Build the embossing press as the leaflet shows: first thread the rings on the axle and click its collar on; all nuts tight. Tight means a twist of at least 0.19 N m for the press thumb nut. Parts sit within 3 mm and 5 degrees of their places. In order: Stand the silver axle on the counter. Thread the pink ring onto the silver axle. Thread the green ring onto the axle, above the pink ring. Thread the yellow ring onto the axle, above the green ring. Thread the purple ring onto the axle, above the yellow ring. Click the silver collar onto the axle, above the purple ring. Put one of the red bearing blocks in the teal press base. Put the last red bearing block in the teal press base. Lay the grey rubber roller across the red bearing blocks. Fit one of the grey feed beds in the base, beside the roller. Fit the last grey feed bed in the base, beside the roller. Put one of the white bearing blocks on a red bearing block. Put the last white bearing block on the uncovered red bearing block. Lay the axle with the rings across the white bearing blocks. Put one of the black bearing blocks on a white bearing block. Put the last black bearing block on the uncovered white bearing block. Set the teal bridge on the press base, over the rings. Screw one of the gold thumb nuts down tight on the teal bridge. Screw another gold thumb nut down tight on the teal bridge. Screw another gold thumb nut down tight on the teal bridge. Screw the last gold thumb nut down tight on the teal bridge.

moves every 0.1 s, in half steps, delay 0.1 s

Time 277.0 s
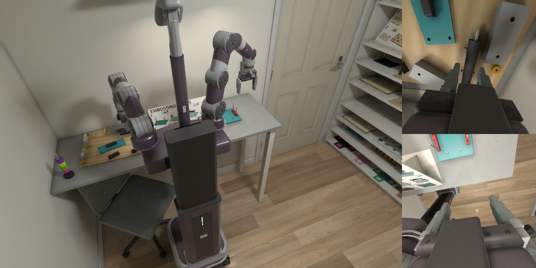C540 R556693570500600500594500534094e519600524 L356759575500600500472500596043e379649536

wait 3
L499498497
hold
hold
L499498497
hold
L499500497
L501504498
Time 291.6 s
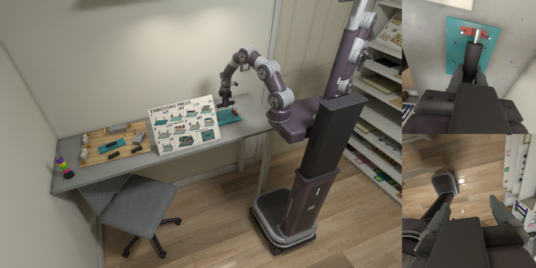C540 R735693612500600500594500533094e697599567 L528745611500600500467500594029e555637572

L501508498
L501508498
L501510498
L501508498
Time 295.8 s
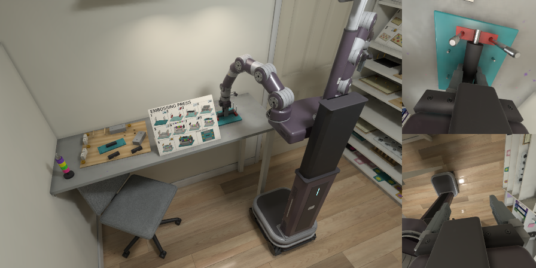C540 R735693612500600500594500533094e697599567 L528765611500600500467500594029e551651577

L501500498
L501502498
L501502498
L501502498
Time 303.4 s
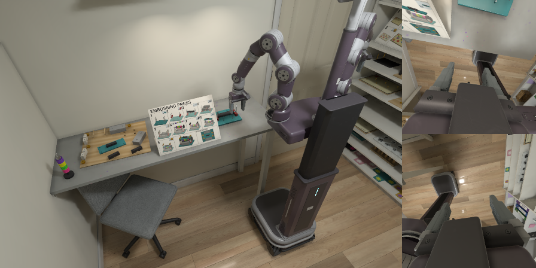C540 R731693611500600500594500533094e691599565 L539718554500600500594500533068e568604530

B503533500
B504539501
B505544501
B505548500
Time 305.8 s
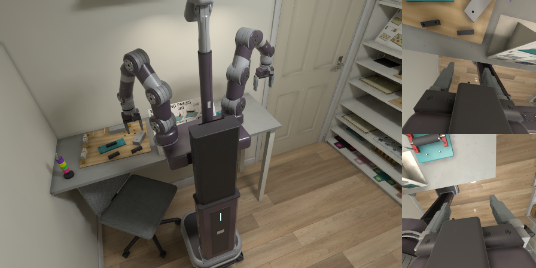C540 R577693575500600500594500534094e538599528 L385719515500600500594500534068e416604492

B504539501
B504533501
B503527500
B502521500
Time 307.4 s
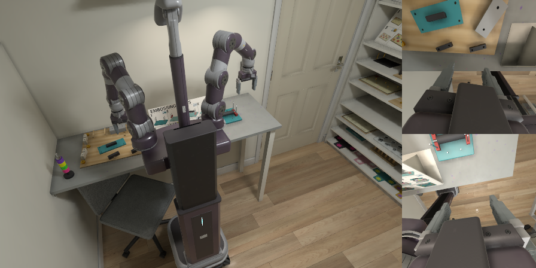C540 R556693570500600500594500534094e519599524 L373728528499600499600501510068e394611503

L520534561503522499500
L517534563503522499500
L513536563502522501500
L511536563502520501500
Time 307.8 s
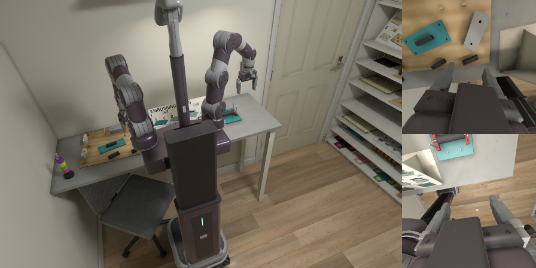C540 R556693570500600500594500534094e519599524 L377736542500600499600500493068e393618515

L510540560503520499500
L508546551503518499500
L506558534502512501500
L501564515
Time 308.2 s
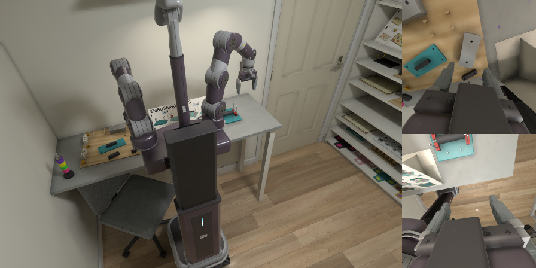C540 R556693570500600500594500534094e519599524 L379746554500600499598500479068e392628526

L499552502
L501532498
L501514498
hold
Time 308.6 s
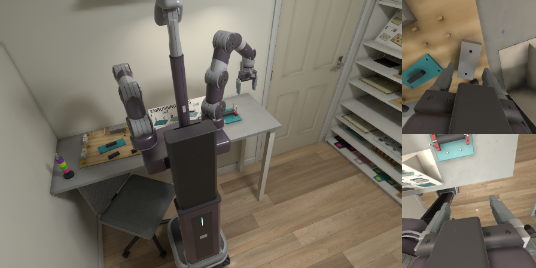C540 R556693570500600500594500534094e519599524 L379756556500600499598500478068e391635530

L499498497
hold
hold
hold
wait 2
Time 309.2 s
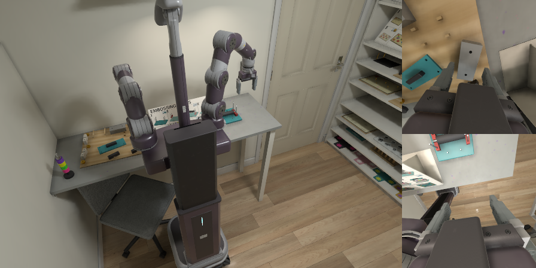C540 R556693570500600500594500534094e519599524 L379756556500600500598500478068e391635530

L499498497
L497498497
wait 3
L501502498
L501506498
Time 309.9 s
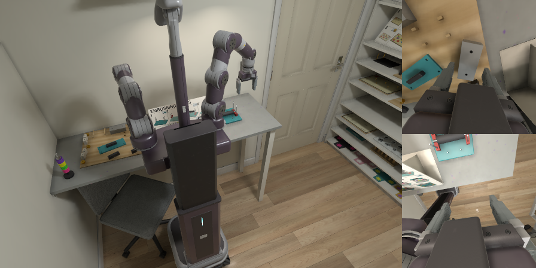C540 R556693570500600500594500534094e519599524 L379756556500600500598500478068e390635530

L499508497
L499510497
L499510497501500498500
L498510499
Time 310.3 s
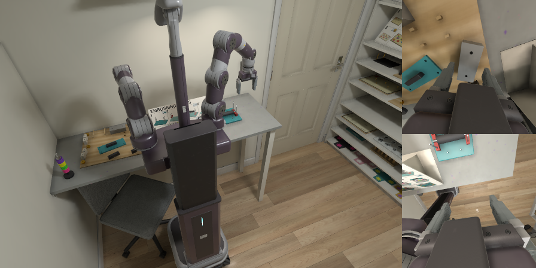C540 R556693570500600500594500534094e519599524 L379758556500600500598500478068e390637531

L498510499
L501510498
L501510498
L501508498
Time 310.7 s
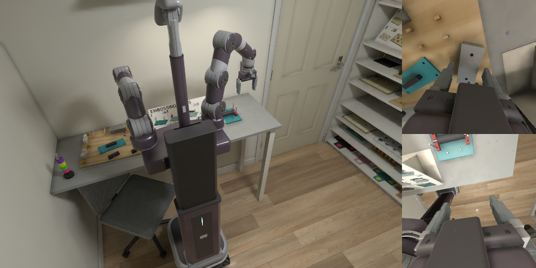C540 R556693570500600500594500534094e519599524 L379761556500600500598500478068e389639532

L499508497
L499510497
L499510497
L501508498
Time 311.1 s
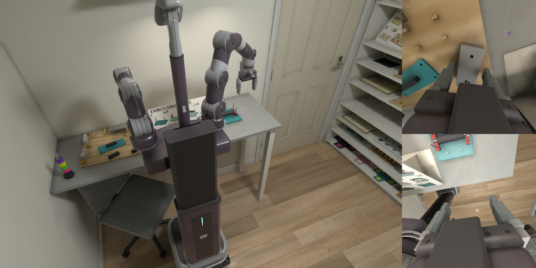C540 R556693570500600500594500534094e519599524 L379763556500600500598500478068e389641533

L501506498
hold
hold
hold
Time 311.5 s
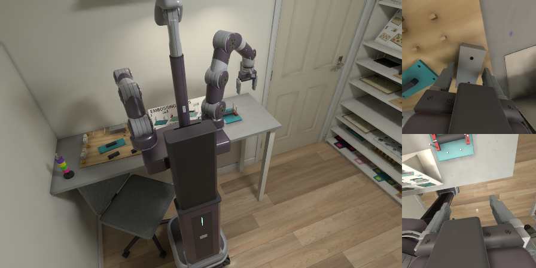C540 R556693570500600500594500534094e519599524 L379764556500600500598500478068e389642533

L499498497500500500460
L499498497500500500460
L501498498500500500460
L501498498500500500490
L501498498500500500490
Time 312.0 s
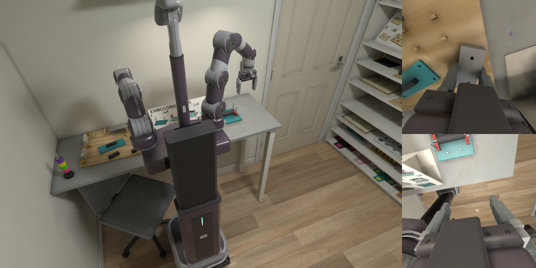C540 R556693570500600500594500534094e519599524 L379764556500600500598500478049e389642533

L499498497500500500490
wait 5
L501494496
L501486496
L499478497
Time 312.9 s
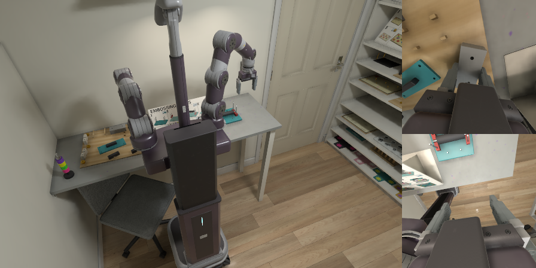C540 R556693570500600500594500534094e519599524 L379763556500600500598500478049e389641532

L499472497
L499466497
L499462497
L497466491500494500500
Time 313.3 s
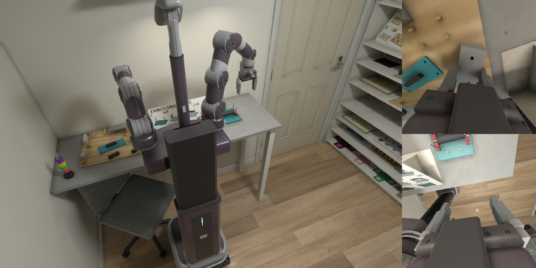C540 R556693570500600500594500534094e519599524 L379756556500600500598500478049e390635530

L493470483500484500500
L487466475500476500500
L485458470500470500500
L484454465500468500500
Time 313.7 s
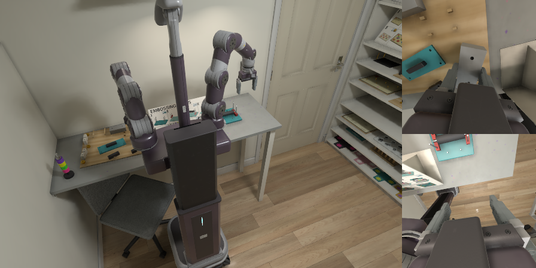C540 R556693570500600500594500534094e519599524 L376748551500600500600500495049e390628524

L483456463498466499500
L486462466498466499500
L489468469500468500500
L490476472500468500500
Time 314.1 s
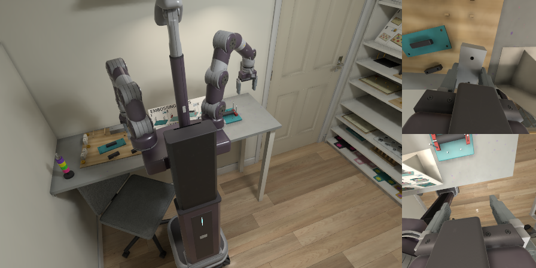C540 R556693570500600500594500534094e519599524 L374740544500600501598500520049e390621516

L494480475498468499500
L493482477500468500500
L493484477500468500500
L495484477500468500500
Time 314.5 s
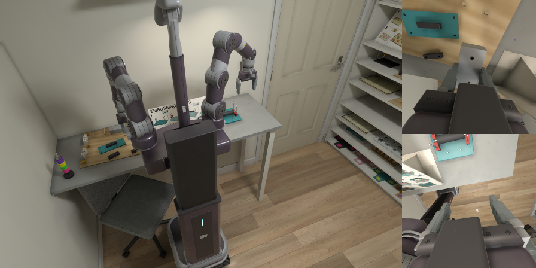C540 R556693570500600500594500534094e519599524 L372736539500600501590499544049e390618511

L494484475500468500500
L494484475498468499500
L496484475498468499500
L496486475500468500500
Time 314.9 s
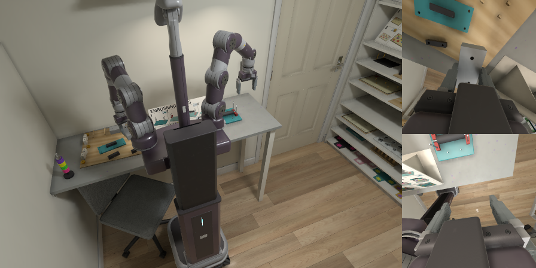C540 R556693570500600500594500534094e519599524 L371733534500600500576500565049e390615507

L496486475500468500500
L494484475500468500500
L494484475500468500500
L494484475498468499500
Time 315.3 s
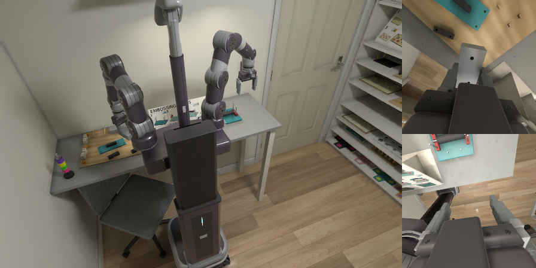C540 R556693570500600500594500534094e519599524 L370730529500600501557499582049e391612502

L493484477498468499500
L495486477500468500500
L496486475500468500500
L494484475500468500500
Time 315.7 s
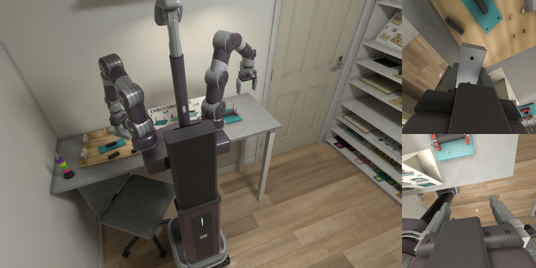C540 R556693570500600500594500534094e519599524 L368727524501600501535499594049e392610498

L494484475500466500500
L494486475499468502500
L494486475498468499500
L493484477498468499500
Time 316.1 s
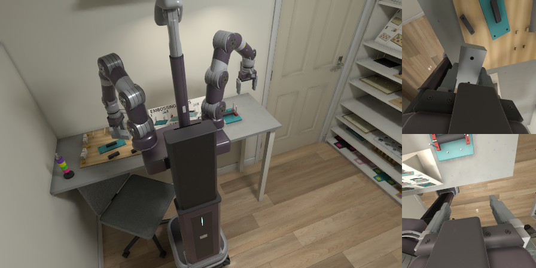C540 R556693569500600500594500534094e519599524 L367724519500600500510499599049e393607494

L495486477500468500500
L496486475500468500500
L494486475500468500500
L493486477500468500500
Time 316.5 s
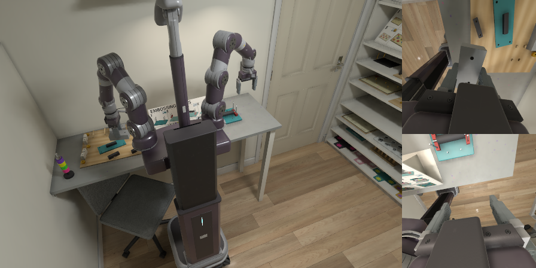C540 R556693570500600500594500534094e519599524 L366721514500600501486499599049e395606489

L495486477498470499500
L496488482498476499500
L497492489499486502500
L497496495499494502500
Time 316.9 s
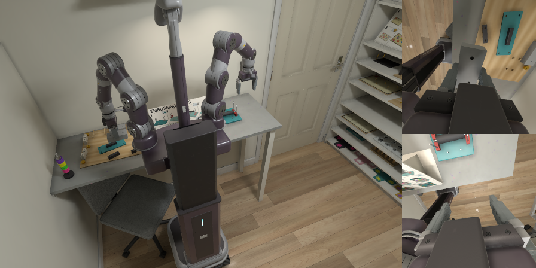C540 R556693569500600500594500534094e519599524 L365719510500600500468500595049e397604487

hold
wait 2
L501498498
hold
hold
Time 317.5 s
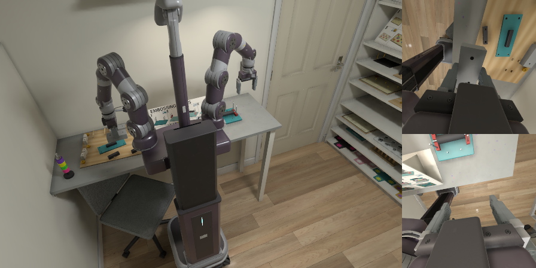C540 R556693569500600500594500534094e519599524 L365719510500600500467500595049e397604487

hold
B500498500
B499492500
B498485500
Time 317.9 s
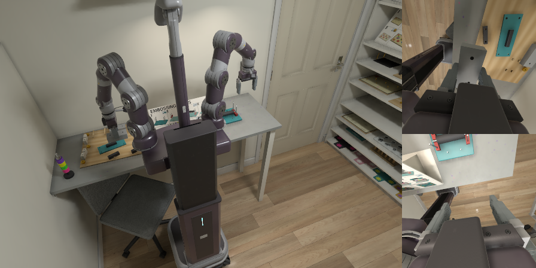C540 R556692570500600500594500534094e520599524 L365719510500600500467500595049e398604487

B498479500
B498474500
B497468500
B496463499
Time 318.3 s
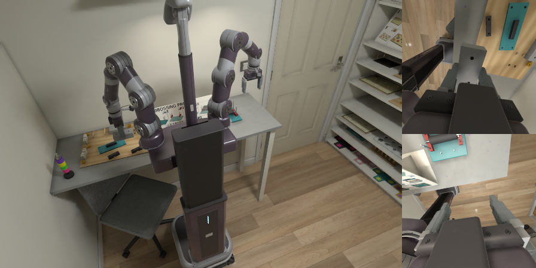C540 R568693573500600500594500534094e531599527 L377719513500600500467500595049e409604490

B496458499
B495453500
B495449500
B495445500
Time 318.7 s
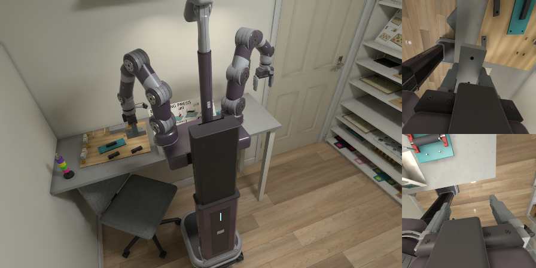C540 R588693577500600500594500534094e551599532 L397719518500600500468500595049e429604495

B494441500
B493438499
B493436499
B494433500
